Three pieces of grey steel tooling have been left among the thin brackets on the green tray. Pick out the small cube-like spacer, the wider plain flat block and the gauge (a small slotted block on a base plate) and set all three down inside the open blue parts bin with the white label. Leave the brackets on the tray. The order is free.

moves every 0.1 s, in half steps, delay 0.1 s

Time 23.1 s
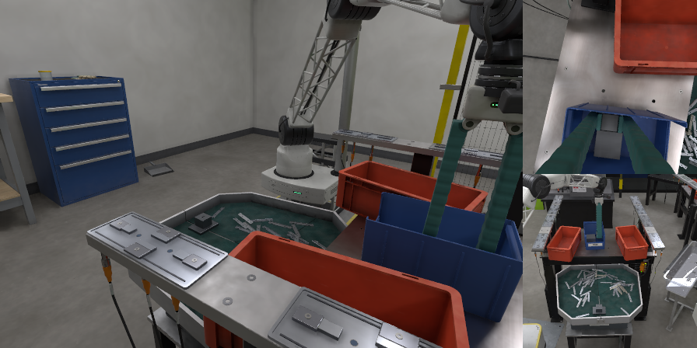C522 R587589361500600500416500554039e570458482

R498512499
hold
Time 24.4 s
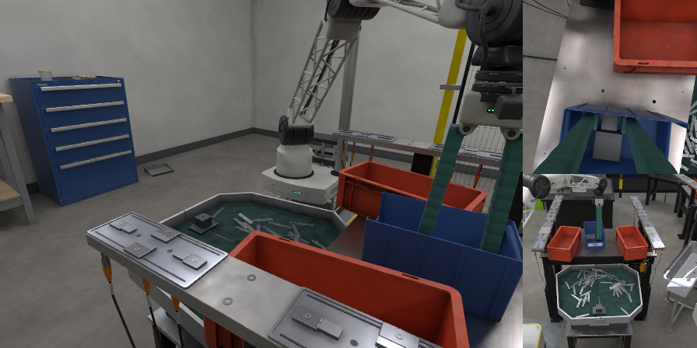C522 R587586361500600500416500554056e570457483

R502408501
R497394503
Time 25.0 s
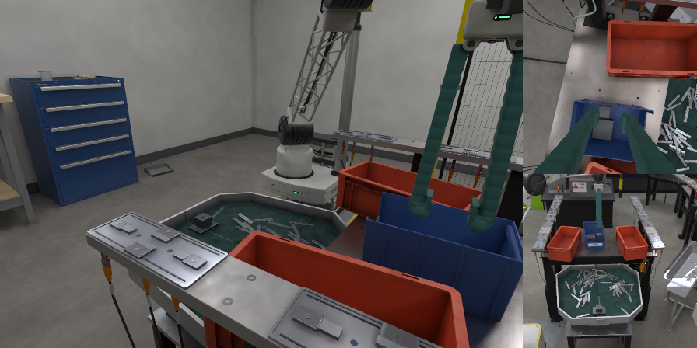C522 R579557367500600500415500553056e565447493

R413490571502482501500
R411504571502476501500
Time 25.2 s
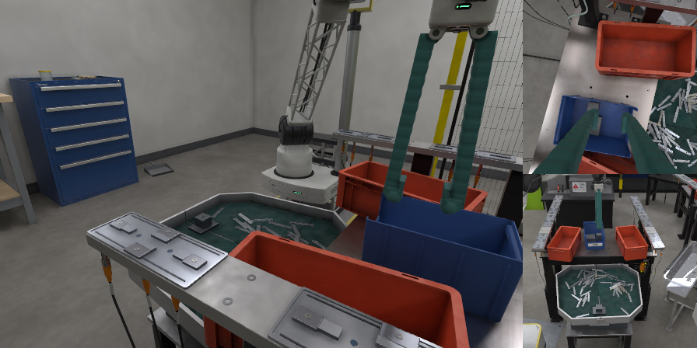C522 R569556375501600499412501547066e560440501

R410512568501470503500
R410516570501466503500
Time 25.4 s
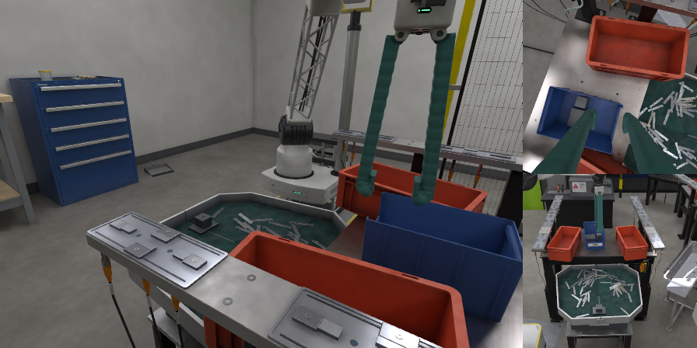C522 R560557382501600499407501538066e555434508

R411522572503464503500
R414528569503464503500
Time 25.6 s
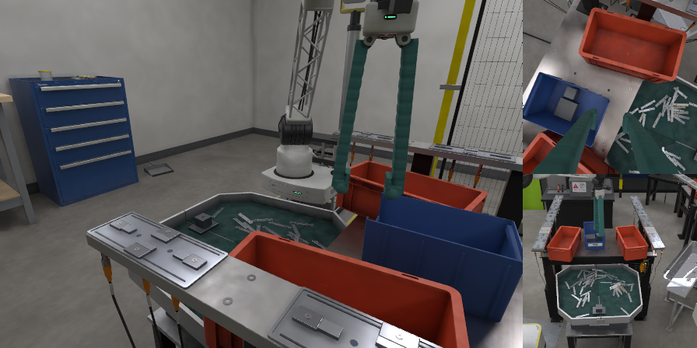C522 R550559390501600499403501525066e551430515

R420534565503466503500
R422536566503466503500
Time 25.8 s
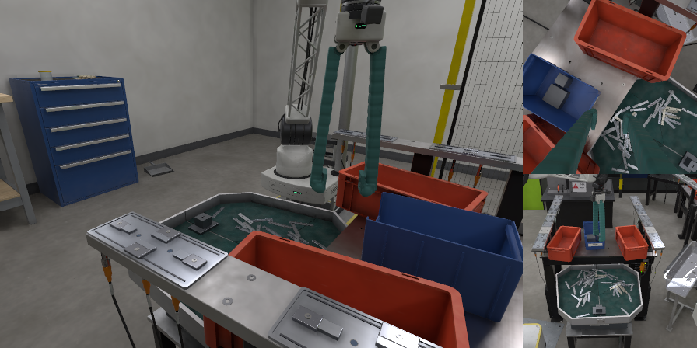C522 R541562397501600499401501512066e547426520

R419534567501464503500
R415532572501464503500
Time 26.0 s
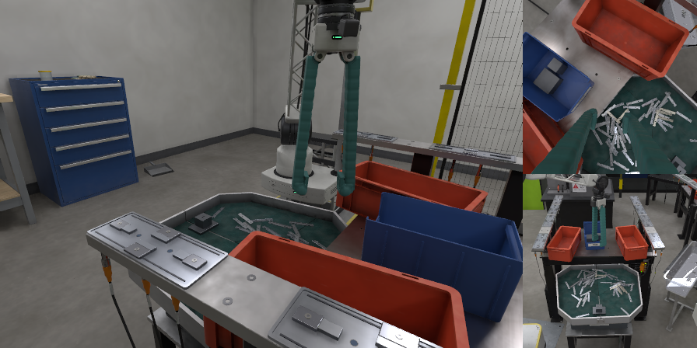C522 R532566404501600499400501499066e543424525

R413532573501464503500
R411532571503464503500
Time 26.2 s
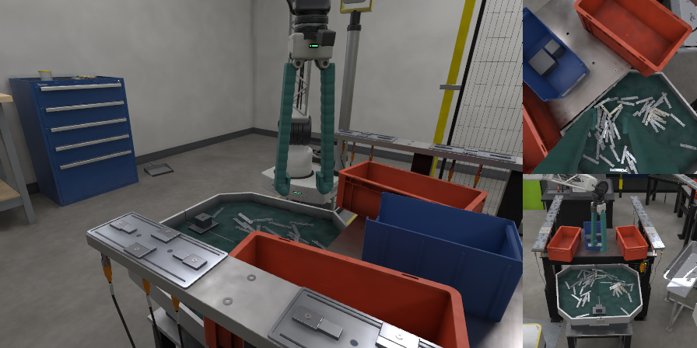C522 R523569411502600499401502486066e539421530

R412532569502466505500
R417534568502466505500
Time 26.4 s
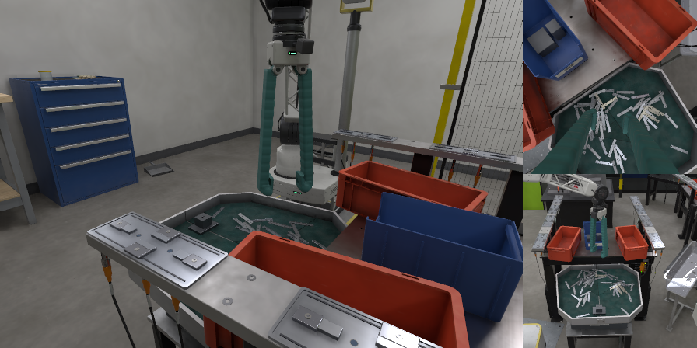C522 R513572419502600499404501473066e536419534

R420534571501464504500
R418532571501464503500
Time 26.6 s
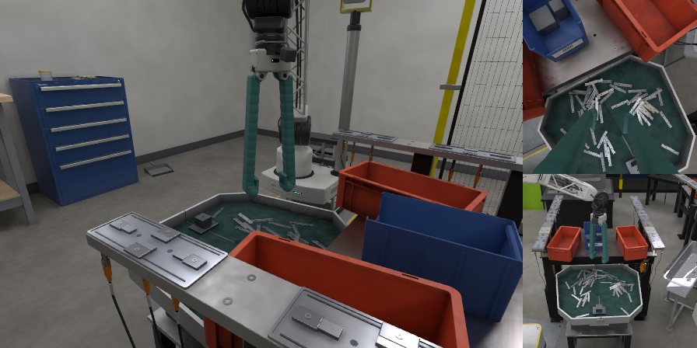C522 R504575426501600499408501460066e533418539

R416528570503466503500
R417528568502466505500
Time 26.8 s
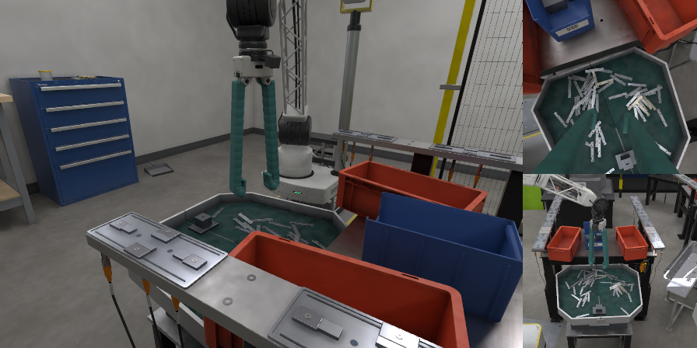C522 R495578434502600499414501449066e529416542

R417530566502464505500
R415534566502466505500
